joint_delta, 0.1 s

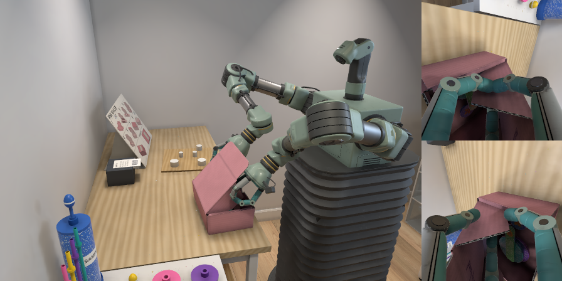R joints 112 24 -121 135 -164 97 124, 500 -100 126, 72 -1 -70, -59 53 -61, 40, tips 0 -28 147, 25 15 146, -23 13 146. L joints 116 25 -129 135 -164 88 131, 510 123 115, 72 0 -70, 59 53 61, 0, tips 0 7 132, 5 -1 132, -10 -5 133. Torso joints 306. Base. Camera 781 948 677, -22 -90 -38, -97 24 -1

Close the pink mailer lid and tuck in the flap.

R520499512527515520504498t500501500i498499500m500501500 L498499499496503495496513t500484486i478511476m523512478 B500500500
